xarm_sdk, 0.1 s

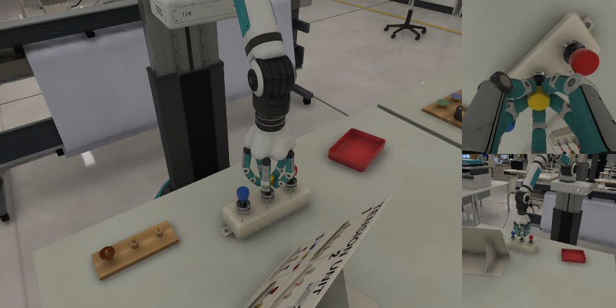R 681 -67 106, 0 -1 -100, 100 -3 0, 22, tips 0 -20 146, 18 -6 146, 11 15 146, -11 15 146, -18 -6 146. Camera 1174 -367 628, -73 31 -61, 43 90 -5
arm.set_servo_cartesian([681.3, -67.4, 106.2, 180.0, 0.3, 88.3])
arm.set_gripper_position(117)
arm.move_thumb(0.0, -19.5, 145.7)
arm.move_index(18.5, -6.0, 145.6)
arm.move_middle(11.1, 14.7, 146.1)
arm.move_ring(-11.0, 15.2, 145.8)
arm.move_little(-18.5, -6.0, 145.7)

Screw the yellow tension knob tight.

arm.set_servo_cartesian([681.3, -68.0, 106.2, 180.0, 0.4, 61.9])
arm.set_gripper_position(37)
arm.move_thumb(0.0, -10.1, 140.5)
arm.move_index(5.9, -1.1, 138.9)
arm.move_middle(2.2, 2.5, 137.9)
arm.move_ring(-3.0, 3.2, 137.8)
arm.move_little(-6.2, -1.8, 139.3)
